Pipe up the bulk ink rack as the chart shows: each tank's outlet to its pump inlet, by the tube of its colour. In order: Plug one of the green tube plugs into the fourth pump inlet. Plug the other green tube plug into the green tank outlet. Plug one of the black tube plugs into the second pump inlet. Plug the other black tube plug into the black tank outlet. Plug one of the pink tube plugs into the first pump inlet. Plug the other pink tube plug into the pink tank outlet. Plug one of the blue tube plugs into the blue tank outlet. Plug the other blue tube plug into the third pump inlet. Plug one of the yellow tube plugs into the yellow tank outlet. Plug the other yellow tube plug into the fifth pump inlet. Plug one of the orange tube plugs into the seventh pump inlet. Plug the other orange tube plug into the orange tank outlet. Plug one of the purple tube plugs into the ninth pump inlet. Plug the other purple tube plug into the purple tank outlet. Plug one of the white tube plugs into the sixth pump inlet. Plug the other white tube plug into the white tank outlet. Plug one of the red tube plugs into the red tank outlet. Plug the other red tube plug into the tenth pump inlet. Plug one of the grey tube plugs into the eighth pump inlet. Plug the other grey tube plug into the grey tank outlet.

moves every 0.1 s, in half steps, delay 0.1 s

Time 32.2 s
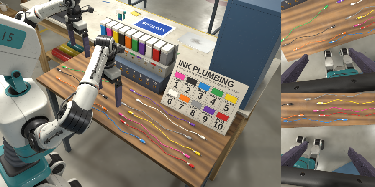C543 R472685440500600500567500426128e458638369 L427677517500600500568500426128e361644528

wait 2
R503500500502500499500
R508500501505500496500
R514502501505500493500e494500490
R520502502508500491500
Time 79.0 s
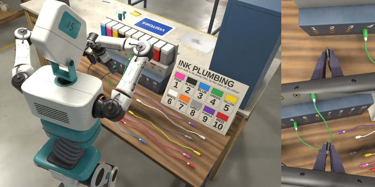C543 R466727539531593521556500417012e509656489 L428751592520593531585499447013e343677544

R518496518500482500500 L541512529502512499500
R511498514500490500500 L528510522502506499500
R504500509500496500500 L516504515
R502500504
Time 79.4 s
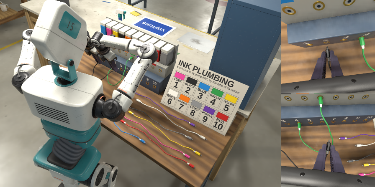C543 R469727543528593524566500425012e514658487 L436753597523593529580500440013e351680547

L501500502
hold
hold
L501500502
L503502507
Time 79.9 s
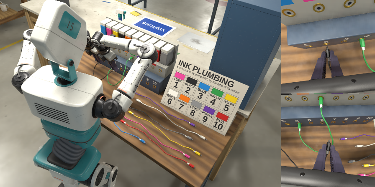C543 R469727543528593525566500425012e514658488 L436753598523593530580500440013e352680547

L506502508
L506502508
L506500508
L506500508
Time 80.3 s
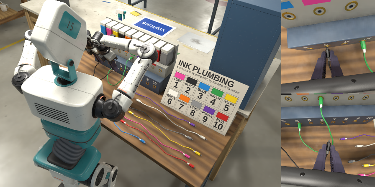C543 R469727543528593525566500425012e514658488 L437754600523593529580500440013e354681548

L506500508
L506500508
R501500502 L507500510
L508500512
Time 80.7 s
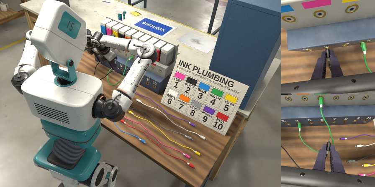C543 R469726543528593525566500425012e514658488 L438754600522593529580500440013e356681548

L511500513
L512500516
L513500518
hold
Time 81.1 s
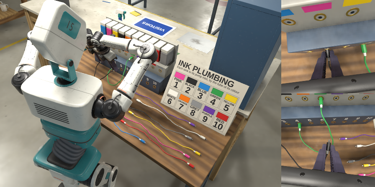C543 R469726543528593525566500425012e514658488 L439754602521594528580500440013e358682548

hold
hold
L505500506
L500500500505500496515
L499500498504500498513
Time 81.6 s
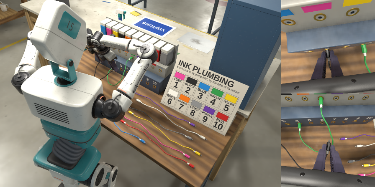C543 R469727543528593525566500425012e514658488 L439754602522593529580500440013e358682548

L499500498502500499500
hold
hold
L500500500
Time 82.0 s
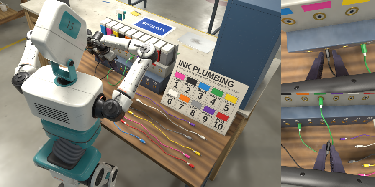C543 R469727543528593525566500425012e514658488 L439754601522593530580500440026e356681548

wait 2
L496492497
R497500504500498500500 L492480493
R494500512 L484464485500498500500
R491500522500496500500 L472452478500494500500e472466487
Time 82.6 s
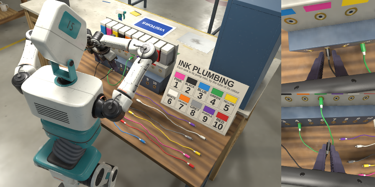C543 R469727543528593525566500425012e514658488 L438752600523593530580500440026e355680548

R484498536500492500500 L457446472500488500500
R478498551502490499500 L448448465500484500500
R476500560502490499500 L442450459498480501500
R478502566500490500500 L437454457498478501500
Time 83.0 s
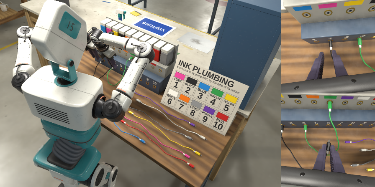C543 R466726551527593526570499429012e509659491 L429741594520592532585500447026e346673544

R482504569501490502500 L435456458498474501500
R484504568503490501500 L433460457498472501500
R487502566503490501500 L433464457498470501500
R492502562502490499500 L433470457498468501500
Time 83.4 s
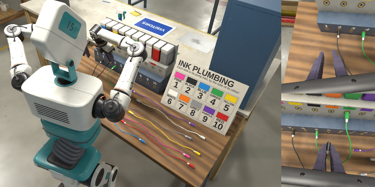C543 R462727566525593527575499434012e501664497 L415731585514593535593500464026e334668538

R496504557502492499500 L436474455498468501500e461484470
R500506551 L439476456498466501500
R506504546503496501500 L442482459498466501500
R511504541 L447488459498468501500
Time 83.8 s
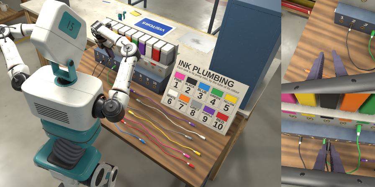C543 R460728579523593529578499438012e493668502 L401724575505593538599499488026e324666531

R514504538502498499500 L454490460498468501500
R515504535 L459492464499468503500
R514502529 L468494471499472503500
R513500523 L478496477498478501500
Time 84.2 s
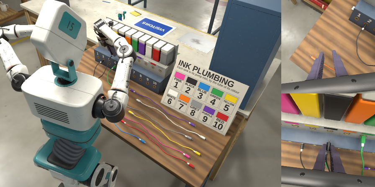C543 R463729587523593530580500439012e488672504 L390722566496593538599499512026e319665527

R511498514 L484498485498486501500
R506498508 L491500491500492500500
L496500495500496500500e500492496
hold
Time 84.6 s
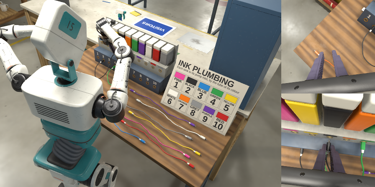C543 R466729591523593530580500439012e486673505 L386721563491593536597500524026e318665526

hold
hold
R501500502
R504502505
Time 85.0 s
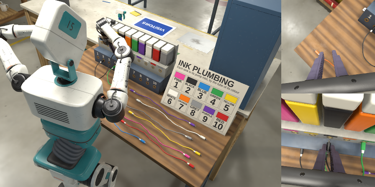C543 R466729591523593530580500439012e486673505 L386721562491593536597500525026e318664525

R508502507
R508502507
R506500508
R506500508
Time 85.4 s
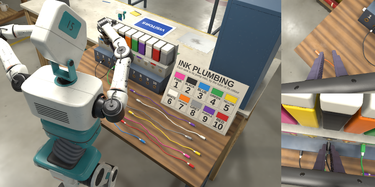C543 R467729592523593530580500439012e485674505 L386721562491593536597500525026e318664525

R506500508
R509500509
R510500511
R511500513
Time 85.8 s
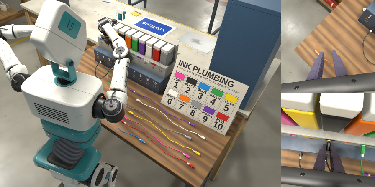C543 R468729593522593529580500440012e484675506 L386721562491593536597500525026e318664525

R513500514
R514500515
R515500517
hold
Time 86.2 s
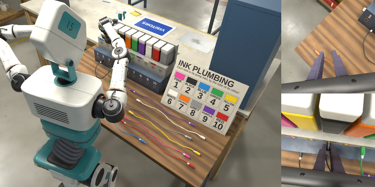C543 R468729594522593529580500440012e482676506 L386721562491593536597500525026e318664525

hold
hold
hold
R507502505
R503502501504500498514
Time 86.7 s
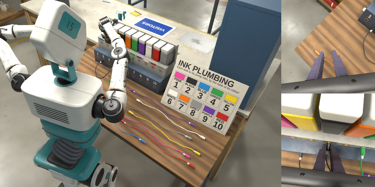C543 R468729594522593529580500439012e481676506 L386721562491593536597500525026e318664525

R503502501502500499513
hold
hold
hold
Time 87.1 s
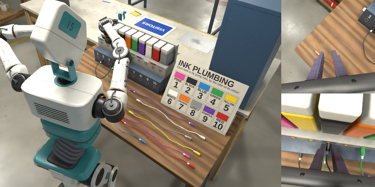C543 R469729594523593530580500439025e483675506 L386721562491593536597500525026e318664525

hold
hold
hold
R498490496
R497480493 L502500499500498500500
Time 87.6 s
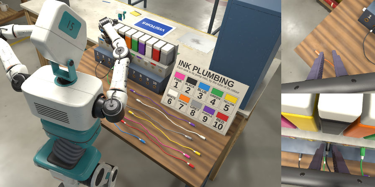C543 R469729594523593530580500439025e483675506 L386721562491593536597500525026e318664525

R498468481 L505500496500496500500
R502458468500502500500 L509502491500494500500
R514454451 L516502483500490500500
R522456436500504500500 L521500479500484500500
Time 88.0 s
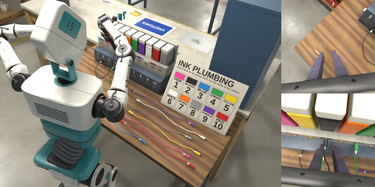C543 R469721589523592530579500439025e487670504 L388722561490593536596500529026e320663526

R531466430498506501500 L525500477500482500500
R535476430498506501500 L528500475500482500500
R541482429498506501500e565470455 L528500475500480500500
R545486427498506501500 L527500474498480501500
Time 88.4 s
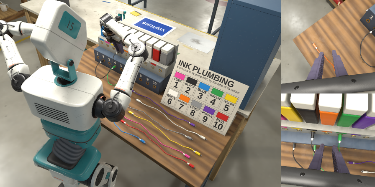C543 R476714574524592530577501436025e503662496 L393722556485593534591500542026e328658529

R545490427498508501500 L525500473500482500500e539474503
R546492429497510499500 L525500473500482500500
R548494430497510499500 L524500475499482498500
R549498432498510501500 L525500477499484498500
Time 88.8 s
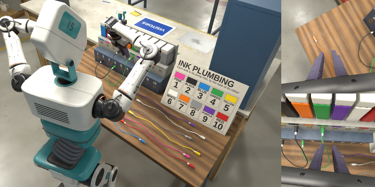C543 R486712558526592528573500431025e517657485 L399722550479593531584500555026e337653530

R549500432498510501500 L523500478500486500500
R549500432498512501500 L521500479500486500500
R550500434498514501500 L520500482500486500500
R551502435497514499500 L516498483500488500500
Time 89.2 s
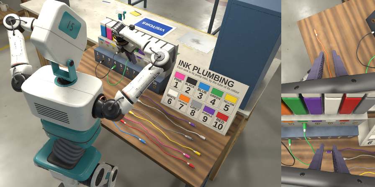C543 R497711543528592526567501426025e529657473 L404721545476593529577500564026e345650530

R546504444497512499500 L512500488500492500500
R536500454497512499500 L505500493499496498500
R521498470498510501500 L501500497497498499500
R512498483e504496485
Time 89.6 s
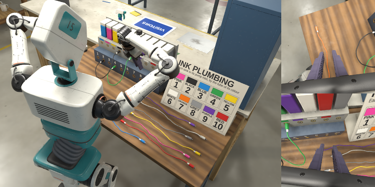C543 R506712531530593523560500420025e537659463 L406721543475593527573500568026e349648531

R505500491
R501500497499502498500
R500500500 L500500500
hold
